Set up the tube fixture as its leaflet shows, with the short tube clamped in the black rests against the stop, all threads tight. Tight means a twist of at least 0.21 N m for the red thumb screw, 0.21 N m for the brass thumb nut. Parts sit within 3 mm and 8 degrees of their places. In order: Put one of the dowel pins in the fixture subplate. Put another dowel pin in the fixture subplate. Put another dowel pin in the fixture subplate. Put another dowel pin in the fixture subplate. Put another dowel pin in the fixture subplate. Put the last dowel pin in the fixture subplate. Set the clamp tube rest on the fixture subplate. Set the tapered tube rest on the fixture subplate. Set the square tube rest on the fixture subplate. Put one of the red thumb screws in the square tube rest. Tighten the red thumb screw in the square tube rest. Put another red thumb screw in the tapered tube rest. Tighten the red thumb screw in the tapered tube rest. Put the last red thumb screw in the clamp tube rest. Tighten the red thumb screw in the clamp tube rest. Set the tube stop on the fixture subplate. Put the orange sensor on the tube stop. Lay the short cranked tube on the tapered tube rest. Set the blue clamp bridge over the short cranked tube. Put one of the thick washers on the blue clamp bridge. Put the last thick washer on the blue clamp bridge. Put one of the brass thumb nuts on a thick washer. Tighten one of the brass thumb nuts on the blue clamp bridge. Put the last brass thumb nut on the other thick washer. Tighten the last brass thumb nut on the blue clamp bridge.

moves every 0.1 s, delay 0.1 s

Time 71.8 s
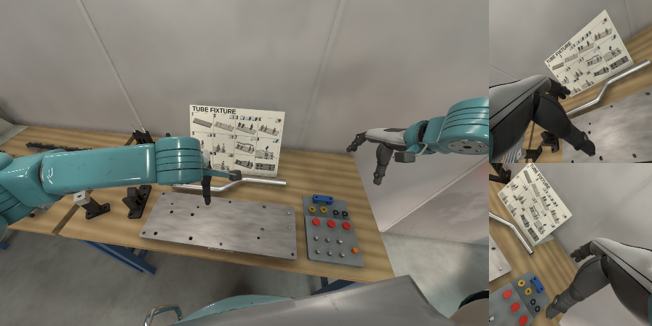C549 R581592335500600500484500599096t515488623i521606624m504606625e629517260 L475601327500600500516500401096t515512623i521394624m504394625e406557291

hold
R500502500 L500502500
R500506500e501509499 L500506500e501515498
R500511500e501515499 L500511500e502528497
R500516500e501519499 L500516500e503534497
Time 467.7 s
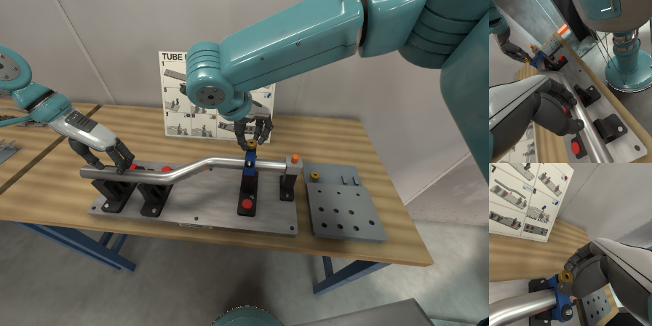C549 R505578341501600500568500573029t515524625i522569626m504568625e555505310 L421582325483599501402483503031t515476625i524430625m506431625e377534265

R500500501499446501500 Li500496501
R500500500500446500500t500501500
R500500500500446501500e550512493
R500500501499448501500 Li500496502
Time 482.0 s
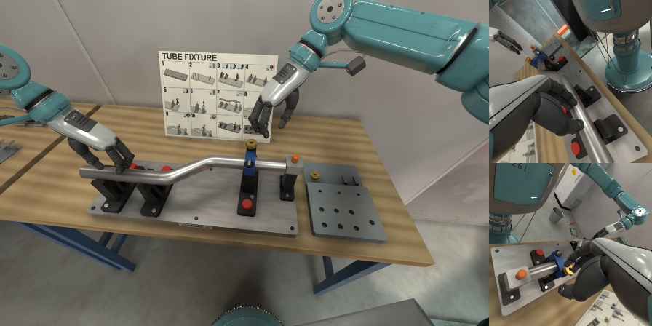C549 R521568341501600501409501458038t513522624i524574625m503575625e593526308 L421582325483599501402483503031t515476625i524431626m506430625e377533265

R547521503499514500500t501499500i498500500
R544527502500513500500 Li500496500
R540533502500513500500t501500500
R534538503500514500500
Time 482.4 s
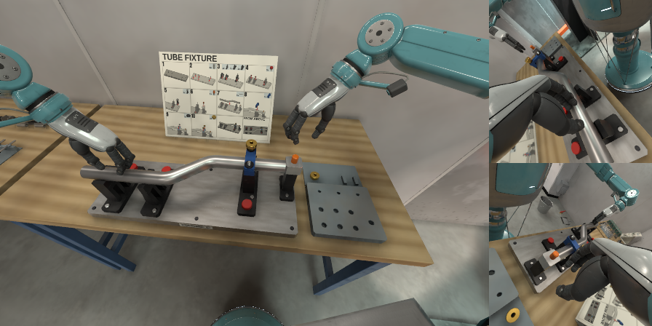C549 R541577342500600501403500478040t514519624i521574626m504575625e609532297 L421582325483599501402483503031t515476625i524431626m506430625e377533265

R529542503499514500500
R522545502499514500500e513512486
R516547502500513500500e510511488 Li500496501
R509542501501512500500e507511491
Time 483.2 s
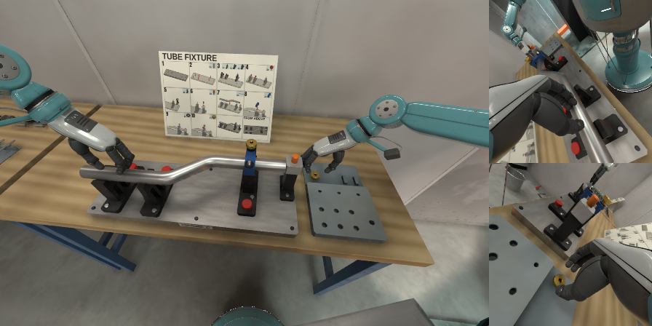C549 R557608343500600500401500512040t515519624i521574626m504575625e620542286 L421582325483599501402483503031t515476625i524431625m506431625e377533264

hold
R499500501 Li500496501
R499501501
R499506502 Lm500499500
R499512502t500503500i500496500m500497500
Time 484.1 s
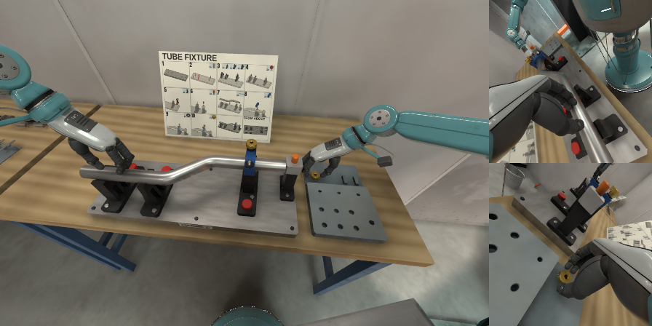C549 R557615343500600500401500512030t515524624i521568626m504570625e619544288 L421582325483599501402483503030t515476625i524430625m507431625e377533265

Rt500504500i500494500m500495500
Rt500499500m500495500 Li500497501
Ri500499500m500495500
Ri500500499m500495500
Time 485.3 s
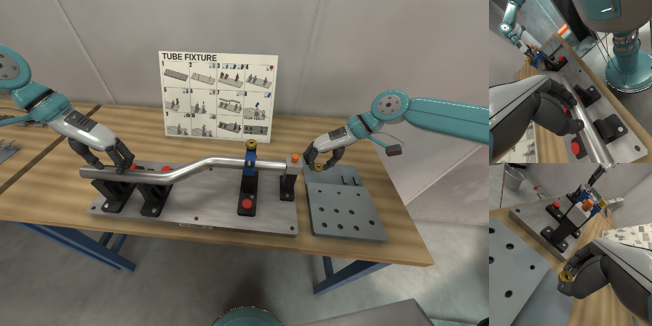C549 R556602343500600500401500512021t515526624i521563626m504562625e620541286 L421582325483599501402483503031t515476625i524431625m507430625e377533265

R485452495t501510498i500492498m500497499e499484501
R479455494t501511498 Lm500500501
R474458492
R468463490 Li500496501
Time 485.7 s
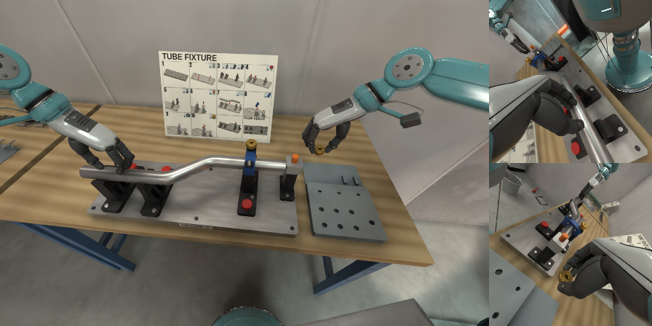C549 R549582341500600500401500512021t514526624i522562626m504562625e619534287 L421582325483599501402483503031t515476625i524431625m507430625e377533265

R463469489t502511497
R458476487e485484515 Lm499500500
R455483486
R453490485
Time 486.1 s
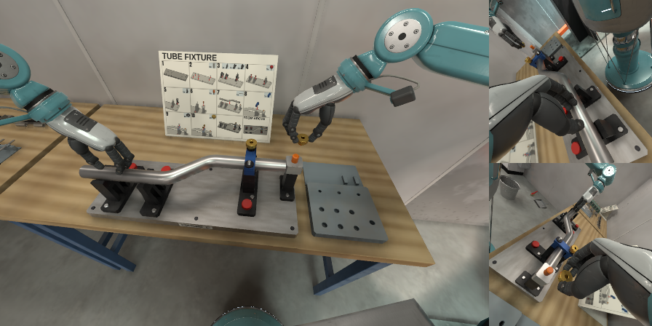C549 R532569335500600500401500512020t515527624i522563626m504562625e614528292 L421581324483599501402483503030t515476625i524431626m506430625e377533264

R452495485
R452502485e473489519
R455508486 Lm501500500
R465514489i499491497
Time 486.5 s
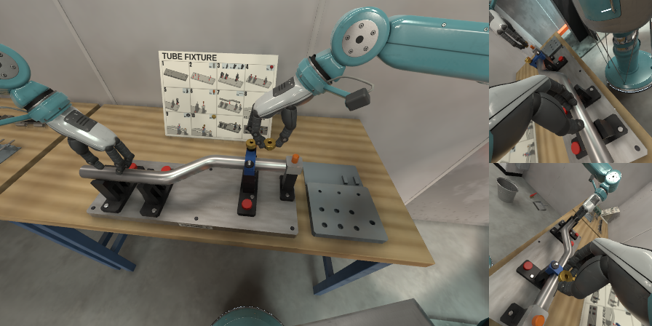C549 R512568329500600500401500512020t515527624i522563626m504562625e603523301 L421582325483599501402483503031t515476625i524431626m506430625e377533265

R476518493
R488512497
hold
hold
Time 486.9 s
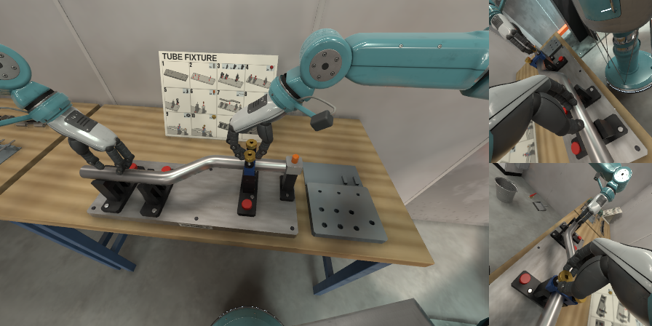C549 R503574326500600500401500512020t515526624i522562626m504562625e596523306 L421582325483599501402483503030t515476625i524431626m507430625e377533265

hold
R501503502497500501500
R501505503495500503500
R500506503 Li500496500
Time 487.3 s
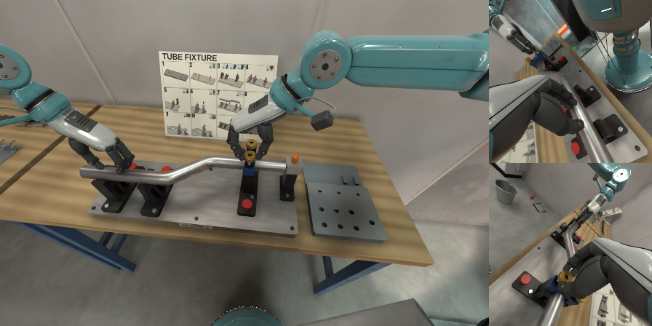C549 R503574326499600497401499512020t515526624i522562626m504562625e596524306 L421582325483599501402483503030t515476625i524431626m507430625e377533265

R500506502
hold
hold
Lm499500500
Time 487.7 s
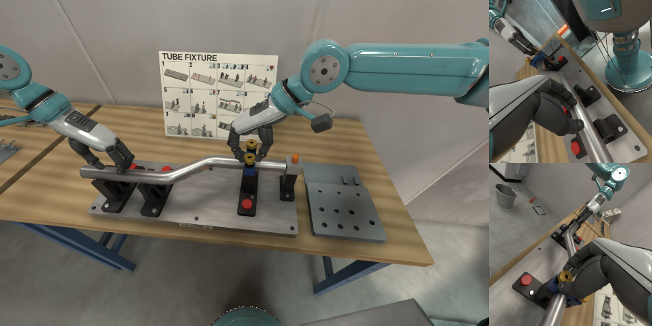C549 R503576326497600496401498512020t515526624i522562626m504562625e597526306 L421582325483599501402483503030t515476625i524430625m506431625e377533265

hold
R500501501
R500501501499503500500t502510498m501498500
R500501501499508499500
R500501501499520498500e502485496
R500501501499531498500t502508498i499492497m500498499 Li500497502m501499501
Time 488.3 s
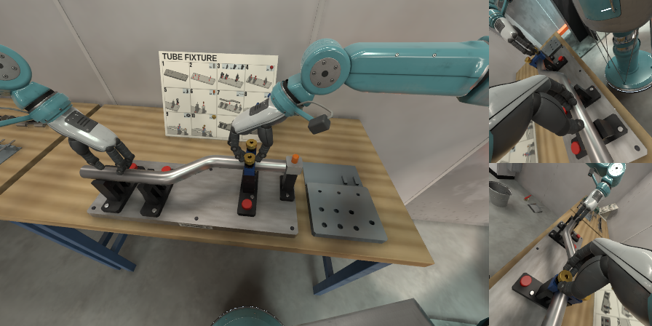C549 R503576326498600495402499521021t515526624i522562626m505562625e597525306 L421582325483599501402483503030t515476625i524430625m506431625e377533265

R501501500499537498500t502507499i499493498
R501501500499538498500m500499499
R500501500499539498500t502508498i499492497m500498499
R500502500499537498500t501506498i499493498
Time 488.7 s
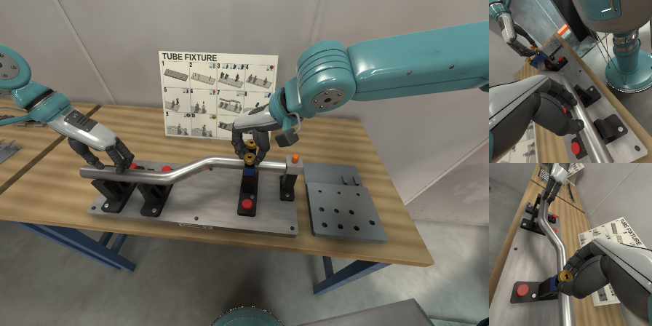C549 R503576326498600495427502568021t515527624i522563626m504562625e595517304 L421582325483599501402483503030t515476625i524431626m507430626e377533265

R500501500500526499500t500502500i500498500m500499500 Li501496500
R500501500500510499500t500499500i500501500m500501500e492495502
R500502500500485500500t500499500i500502500m500502500
R500502500500464501500t500498500i500502500m500502500e520505492 Lm500499500
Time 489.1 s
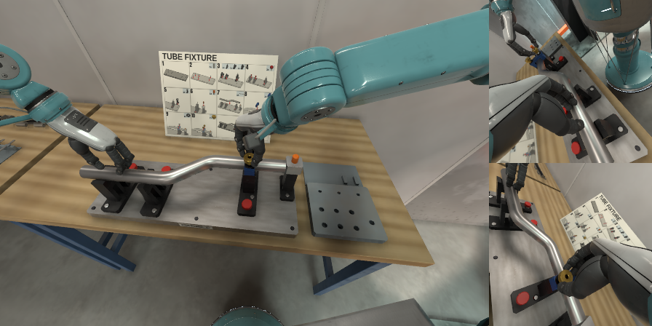C549 R503576326498600496448502585023t514525624i522564626m504563625e589513306 L421582325483599501402483503030t515476625i524431625m507431626e377533265

R501501500501457502500t500498500i500502500m500502500
R500499501501458503500t500495500i500506500m500507500 Li500496501
R499499501501459503500t500498500i500506499m500506500
R499500501501457502500i500504500e501537509 Lm499499500
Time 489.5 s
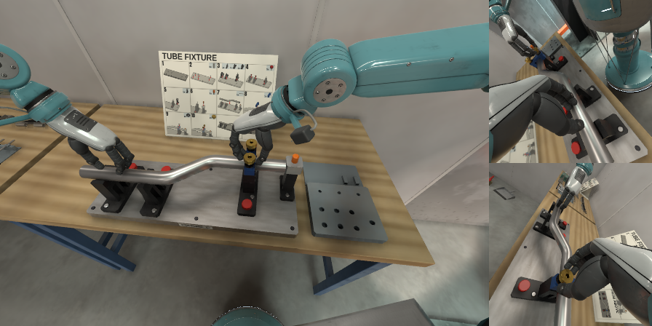C549 R503576326498600495408500540031t515522624i522569626m504569625e596518304 L421581325483599501402483503031t515476625i524431625m507431625e377533264

R500500501501455502500e490544514
R500501501501452502500t501501500i500499500 Li500496501
R499501501502449502500
R499501501502446503500 Lm501501500
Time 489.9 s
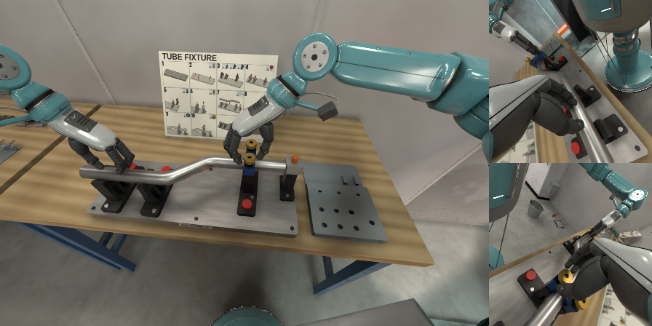C549 R503576326498600495404497473033t515522624i522571625m504571625e593533309 L421582325483599501402483503031t515476625i524431625m506430625e377533264

R499501500501445503500e454508516
R499501500502445502500
R499500501502446501500e448493509
R500500501502446501500 Li499496501
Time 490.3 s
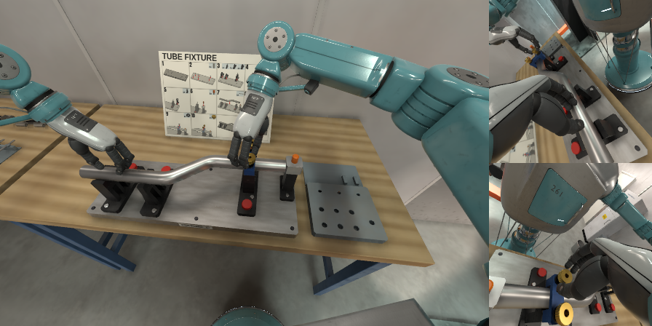C549 R503576326496600495453494412033t515523624i522571625m504571625e575537315 L421582325483599501402483503030t515476625i524431625m507431625e377533264

R500500501503445501500e452483501
R499501500502459501500e466482499
R499500501502481499500
Li500496500
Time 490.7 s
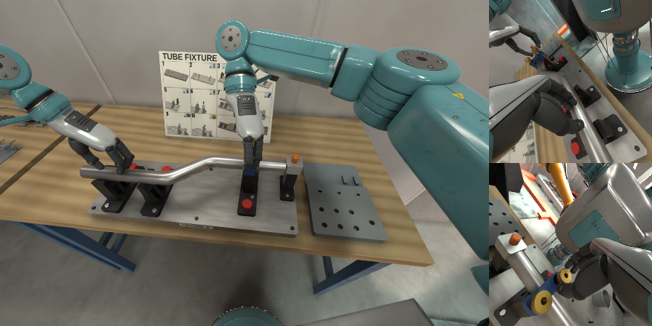C549 R503576326497600495518495402033t515523624i522571625m504571625e555532317 L421582325483599501402483503030t515476625i523431626m507431625e377533265

R501500502501500499500
Rm500499500
R500500501502501499500t500505500i499495500m500495500 Li501496501
R501500501505501497500
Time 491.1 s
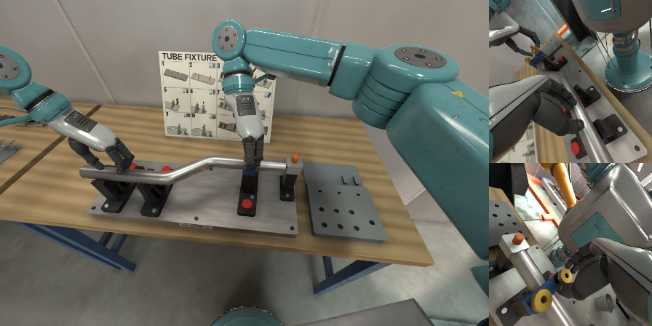C549 R503576326498600496518496402032t515523624i522571625m504570625e555531317 L421582325483599501402483503030t515476625i523430625m507431625e377533265

R501500501505501497500i500495500m500495500 Lm499499500
R500500501503502498500t500504500i500496500m500496500
R500501501501502499500t500508498i500494499m500498499
R500501501500502500500t502522493i499486495m500494497
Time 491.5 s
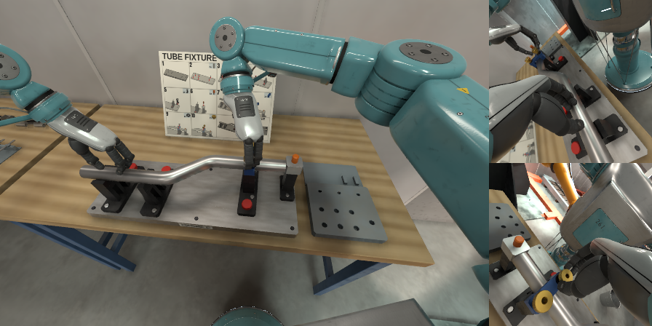C549 R504576327501600501516501401022t515528624i521566626m504565626e556530317 L421582325483599501402483503031t515476625i524430625m506430625e377533265

R500501501500515500500t504532487i499479492m500490495
R500501501500536501500t503527489i499482493m500491496e530499500 Lm501500500
R500500501500548501500t502520493i499485495m501493498
R499500501500552501500t502518495i499486496
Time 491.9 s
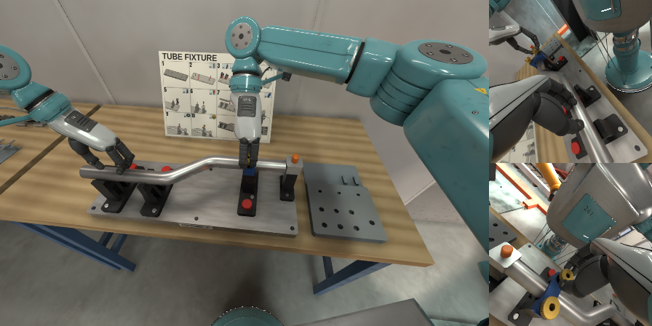C549 R504576327501600501481502402019t515531623i521565625m503564624e562530317 L421582325483599501402483503031t515476625i524431625m506430625e377533265

R499500501500553501500t502519494i499485495e549496491
R500500501501553501500 Li500497502
R500500502501553501500t502518494i499486496e544487484
R500500502500552501500t502516495i499488496m500494498
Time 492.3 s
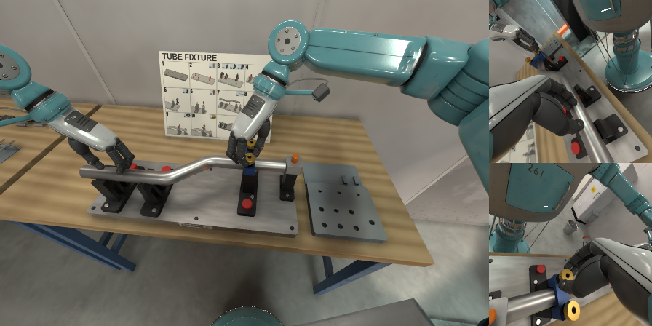C549 R504576326502600501417502444020t515530624i521565625m504564625e582528313 L421582325483599501402483503030t515476625i524431626m507430625e377533265

R500500502500549502500t502515495 Li500496501
R499500503501545501500t502514496i499489497m500495498e519470483
R500500503501541501500 Li500495500
R500500502501539501500t501515496i499488497
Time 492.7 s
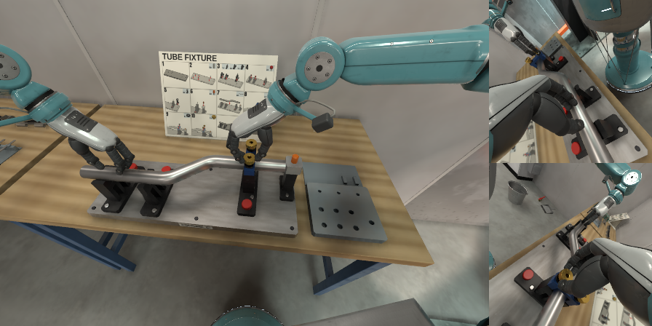C549 R503577326502600501401502511020t516529624i521565625m504564625e594520306 L421582325483599501402483503030t515476625i524431626m507430625e377534265

R500500502501538501500
R500501502501539500500e493488499
R500501502500543500500e489505508
R500500503500544500500t500510497i500492497m500497499
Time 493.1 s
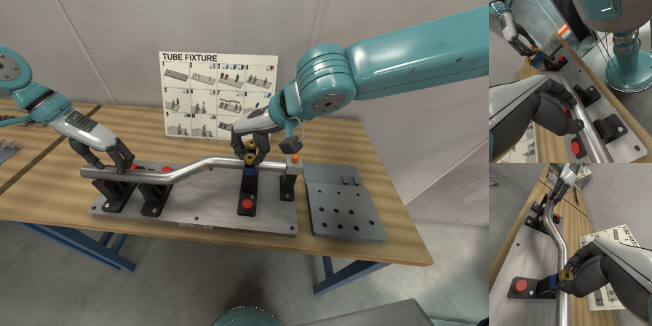C549 R504576326501600501422500563020t516529624i521565626m504564625e593510303 L421582325483599501402483503031t515476625i524430625m507430625e377533265

R501500503501531500500t500504499i500497499m500499500
Rt500499500i500501500m500501500
R501501502500486500500i499502500m500502500
R500502501499464500500t500499500i499502500m500503500e522509493 Li500497501
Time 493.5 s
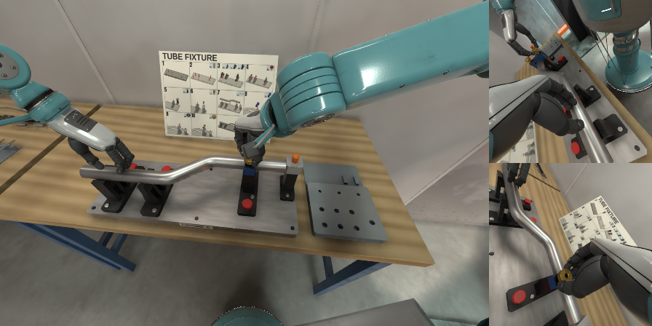C549 R504576327501600501442500582024t516527624i521566626m504564625e589511305 L421582325483599501402483503031t515476625i524430625m507430625e377533265

R500501501499457499500t500499500i500503500m500503500
R499500501499458500500t500496500i500505500m500505500
R499500501499460501500t499496500
R499500502499460501500i500502500e505528507
